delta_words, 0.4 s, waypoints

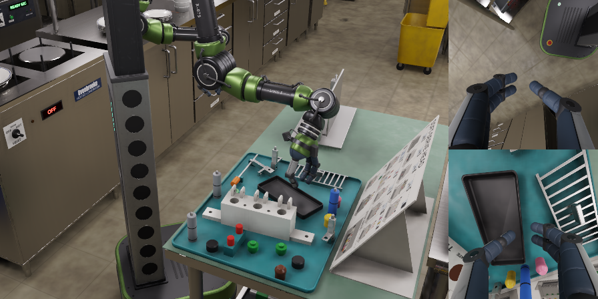R 220 822 1199, 0 100 0, 77 0 64, 25, tips 0 -22 145, 12 21 146, -12 21 146. L -47 862 1907, 18 98 7, -93 19 -33, 20, tips 0 19 145, 12 -18 147, -12 -18 147. Base. Camera 1772, 0 51 86, 100 0 0

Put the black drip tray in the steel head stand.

R left 3 down 26 away 2 tipaway 0 open 1t500500500i500500500m500500500 L open 1t500500500i500500500m500500500 B500500500
